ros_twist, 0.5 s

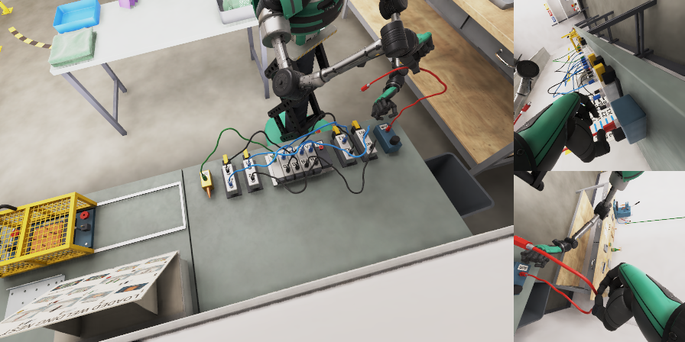R 525 -83 424, 57 36 -74, -53 85 1, 0, tips 17 38 108, 19 53 109, 7 46 62, -10 43 56, -22 42 51. L 504 -3 87, 83 -49 -28, 51 86 0, 13, tips 17 -27 106, 17 -67 108, 6 -44 74, -10 -40 66, -22 -40 59. Base. Camera 705 -821 992, -40 23 -89, 65 75 -9

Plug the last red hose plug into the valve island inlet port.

right_twist: {linear: {x: 0.000, y: 0.000, z: 0.000}, angular: {x: 0.00, y: 0.00, z: 0.00}}
right_gripper: {position: 0.000}
right_thumb: {thumb_x: 0.000, thumb_y: 0.000, thumb_z: 0.000}
right_index: {index_x: 0.000, index_y: 0.000, index_z: 0.000}
right_middle: {middle_x: 0.000, middle_y: 0.000, middle_z: 0.000}
right_ring: {ring_x: 0.000, ring_y: 0.000, ring_z: 0.000}
right_little: {little_x: 0.000, little_y: 0.000, little_z: 0.000}
left_twist: {linear: {x: -0.013, y: -0.015, z: 0.002}, angular: {x: 0.00, y: 0.00, z: 0.01}}
left_gripper: {position: 0.013}
left_thumb: {thumb_x: 0.000, thumb_y: 0.000, thumb_z: 0.000}
left_index: {index_x: 0.000, index_y: 0.000, index_z: 0.000}
left_middle: {middle_x: 0.000, middle_y: 0.000, middle_z: 0.000}
left_ring: {ring_x: 0.000, ring_y: 0.000, ring_z: 0.000}
left_little: {little_x: 0.000, little_y: 0.000, little_z: 0.000}
cmd_vel: {linear: {x: 0.000, y: 0.000}, angular: {z: 0.000}}
